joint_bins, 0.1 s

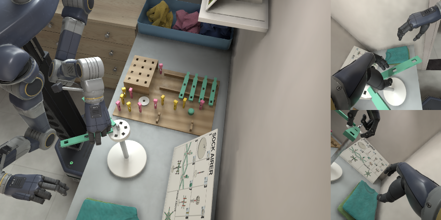R joints 105 18 -10 109 85 -108 -65, 255 -476 1046, 59 -2 -81, 79 21 57, 70, tips 15 4 125, 24 89 126, 6 89 125, -10 40 66, -21 39 60. L joints -85 63 41 85 -23 -97 -17, 314 -271 1096, -13 -10 -99, -52 85 -2, 34, tips 15 -22 124, 23 -71 126, 6 -72 126, -10 -40 66, -21 -39 59. Torso joints 626. Base. Camera 623 -575 1893, -10 50 -86, 97 25 3

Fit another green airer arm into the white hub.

128 128 128 128 128 128 128 188 128 128 128 128 128 128 128 128 128 128 128 128 128 128 128 129 131 126 128 127 124 128 91 128 128 128 128 128 128 128 128 128 128 128 128 128 128 128 128 128 128 128
